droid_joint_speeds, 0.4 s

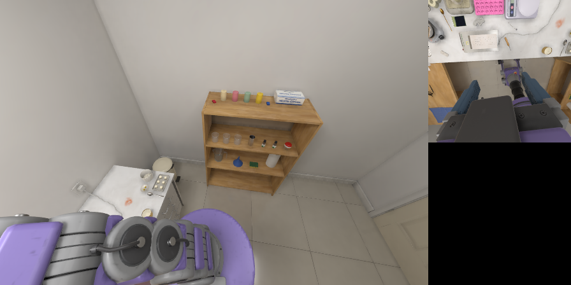R joints -9 12 -4 20 7 22 11, 554 123 540, 0 0 -100, 0 -100 0, 94. Torso joints 329. Base. Head -89 46. Camera -26 55 1130, 1 -70 -72, -100 -2 0

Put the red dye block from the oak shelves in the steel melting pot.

[0.00, 0.00, 0.00, 0.00, 0.00, 0.00, 0.00, 0.00, 0.000, -0.064, -0.036, -0.101, 0.00, 0.00]
